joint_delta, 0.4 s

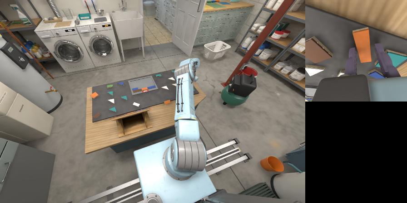R joints 22 77 -35 48 18 75 -12, 635 -395 30, 0 0 -100, -86 -50 0, 35. Torso joints 594. Base. Camera 10 161 743, 57 -19 -80, -32 -95 0

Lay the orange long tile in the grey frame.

R497499498504501495503486 B500500500
